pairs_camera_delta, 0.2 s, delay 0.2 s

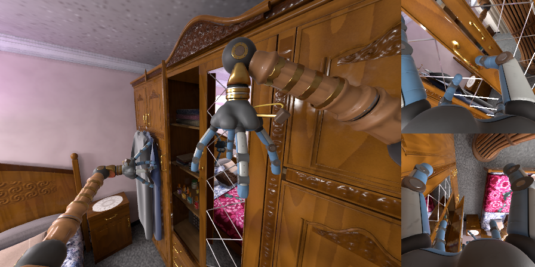R 93 93 379, 0 99 16, -100 -1 8, 195, tips 0 -110 179, 109 0 179, 0 109 179, -109 0 179. L -308 206 901, 90 -6 43, 44 14 -89, 53, tips 0 36 179, 146 0 157, 0 -36 179, -145 0 158. Camera 2020, 0 -99 -16

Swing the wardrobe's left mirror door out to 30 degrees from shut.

R: position x=-2 y=+0 z=-2 rotation rx=+0.1 ry=+0.0 rz=+0.0 | L: position x=-46 y=+10 z=-62 rotation rx=+0.3 ry=-6.9 rz=-1.4 thumb thumb_x=+0 thumb_y=+0 thumb_z=+0 index index_x=+0 index_y=+0 index_z=+0 middle middle_x=+0 middle_y=-1 middle_z=+1 ring ring_x=+0 ring_y=+0 ring_z=+0
